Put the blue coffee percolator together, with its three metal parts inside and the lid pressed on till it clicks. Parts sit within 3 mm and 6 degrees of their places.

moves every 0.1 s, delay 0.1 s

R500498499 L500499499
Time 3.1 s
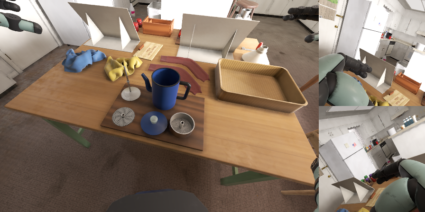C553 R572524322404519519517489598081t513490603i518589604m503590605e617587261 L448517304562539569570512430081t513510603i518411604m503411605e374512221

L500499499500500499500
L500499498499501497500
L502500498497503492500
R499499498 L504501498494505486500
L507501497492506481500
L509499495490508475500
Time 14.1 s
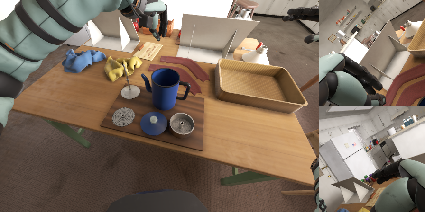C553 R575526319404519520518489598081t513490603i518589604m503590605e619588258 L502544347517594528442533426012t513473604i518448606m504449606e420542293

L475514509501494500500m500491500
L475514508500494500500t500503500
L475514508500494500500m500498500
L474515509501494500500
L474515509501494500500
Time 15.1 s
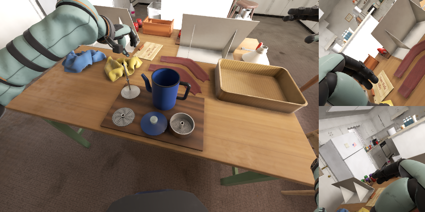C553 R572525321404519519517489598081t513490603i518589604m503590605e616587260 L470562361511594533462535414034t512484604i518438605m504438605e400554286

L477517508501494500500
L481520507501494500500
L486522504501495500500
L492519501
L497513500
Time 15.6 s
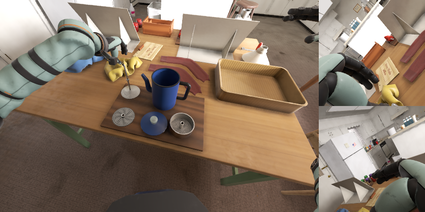C553 R572525321404519519517489598081t513490603i518589604m503590605e617587260 L462573365508593535469536412034t512484604i518438605m504438605e396561282

L499506499
hold
hold
hold
L501504499t500495500i500505500m500505500
L502510499
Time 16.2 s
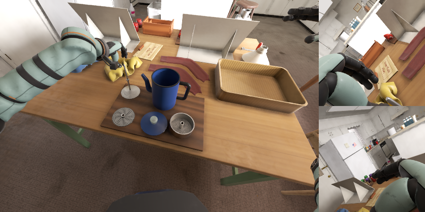C553 R572525321404519519517489598081t513490603i518589604m503590605e616587260 L462575365508593536469536412034t512484604i518438605m504438605e396562282

L502514499t500495500m500505500
L501514499t500496500i500505500m500505500
L500511499t500496500i500505500m500505500
L499508498t500496500i500505500m500505500
L499504499t500496500i500505500m500506500
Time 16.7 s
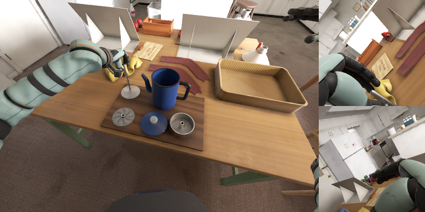C553 R572525321404519519517489598081t513490603i518589604m503590605e616587260 L462583365508593535469536412018t513477604i518446605m504446606e397567281

L500501499t500496500i500505500m500506500
Lt500496500i500505500m500506500
Lt500496500i500505500m500506500
Lt500496500i500505500m500506500
Lt500496500i500505500m500505499
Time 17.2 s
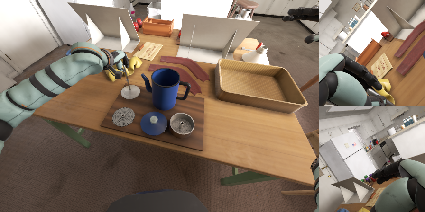C553 R572525321404519519517489598081t513490603i518589604m503590605e616587260 L463584365508593536469536412006t513472604i518453606m504454606e397567281

Li500505500m500501499
Lt500496499i500502499m500502499
Li499501499
Lt500495498i499503498m500505498
Lt500496499m500504498
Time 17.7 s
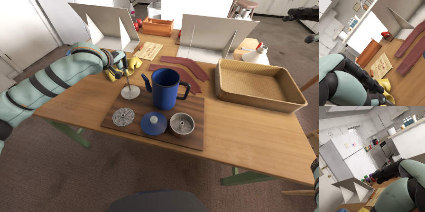C553 R572525321404519519517489598081t513490603i518589604m503590605e616587260 L463584365508593535469536412000t513470604i517460605m503455606e397567281

Lt500499500i501498501m500501500
Lt500501500i501496501m500499500
Lt500501500i501495502m500497500
Lt500502500i500495502m500497500
Lt500503500i500494501m500497500
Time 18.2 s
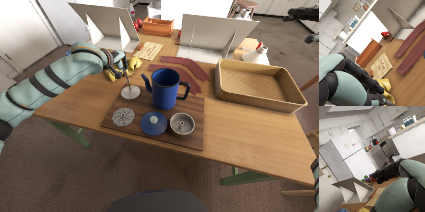C553 R572525321404519519517489598081t513490603i518589604m503590605e616587260 L463584365508593536469536412004t513471605i518458606m503453606e397567281

Lt500506500i500492501m500494500
Lt500505500i500489500m500494499
Lt500502500i500492499
Lt500499500m500498499
hold
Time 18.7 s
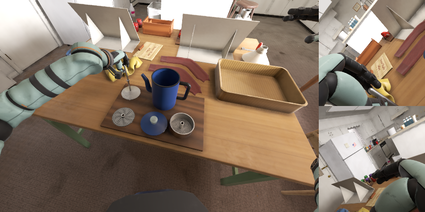C553 R572525321404519519517489598081t513490603i518589604m503590605e616587260 L463584365508593536469536412017t513476605i518447605m503446605e397567281

L498499499
L497499499
L497498499i500501500
L498498500
hold
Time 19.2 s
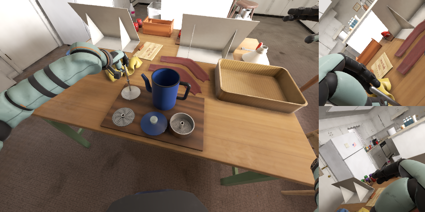C553 R572525321404519519517489598081t513490603i518589604m503590605e616587260 L462584365508593536469536412016t513475605i518447605m503447605e396567280

L499499499
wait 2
L501497497
L502497495
L502497496
hold
